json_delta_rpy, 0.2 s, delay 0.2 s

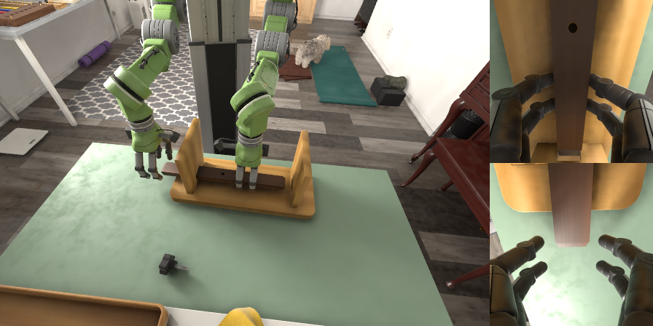R 470 -273 52, 2 2 -100, 94 -34 1, 65, tips 19 -40 147, 18 41 147, -18 41 146, -18 -41 147. L 563 -19 49, 0 0 -100, -94 34 0, 33, tips 18 24 146, 18 -25 146, -18 -25 146, -18 24 146. Base. Camera 963 -135 572, -65 17 -74, 21 98 4

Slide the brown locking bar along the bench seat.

{"left": {"position": {"x": 1.4, "y": 3.6, "z": -0.2}, "grip": 0.15}}
